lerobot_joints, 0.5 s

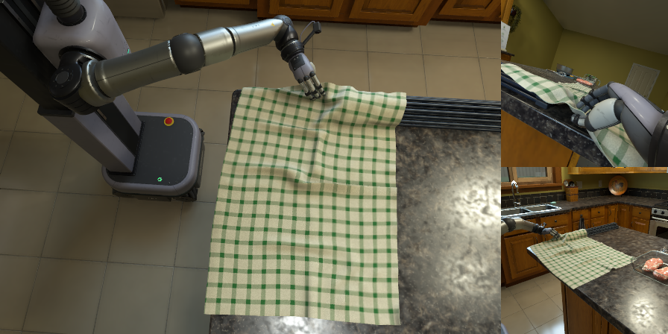R joints 107 -12 39 50 -113 -96 147, 673 -67 941, 61 -43 -66, 0 -83 55, 12, tips 13 26 105, 18 51 105, 4 50 105, -10 50 103. Torso joints 664. Camera 519 -581 1767, -2 32 -95, 100 7 0
{"j1.pos": 107.3, "j2.pos": -11.8, "j3.pos": 39.4, "j4.pos": 49.6, "j5.pos": -112.8, "j6.pos": -95.6, "j7.pos": 147.0, "grip.pos": 14, "thumb_x.pos": 12.7, "thumb_y.pos": 26.4, "thumb_z.pos": 104.6, "index_x.pos": 17.6, "index_y.pos": 50.8, "index_z.pos": 105.1, "middle_x.pos": 3.8, "middle_y.pos": 50.4, "middle_z.pos": 104.9, "ring_x.pos": -10.2, "ring_y.pos": 50.5, "ring_z.pos": 102.5, "t1.pos": 663.6}

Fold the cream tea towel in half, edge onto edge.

{"j1.pos": 107.6, "j2.pos": -11.1, "j3.pos": 40.9, "j4.pos": 49.7, "j5.pos": -111.5, "j6.pos": -94.5, "j7.pos": 148.1, "grip.pos": 0, "thumb_x.pos": 12.7, "thumb_y.pos": 34.9, "thumb_z.pos": 104.7, "index_x.pos": 17.7, "index_y.pos": 40.6, "index_z.pos": 105.2, "middle_x.pos": 3.8, "middle_y.pos": 41.7, "middle_z.pos": 105.3, "ring_x.pos": -10.3, "ring_y.pos": 39.3, "ring_z.pos": 101.7, "t1.pos": 663.6}
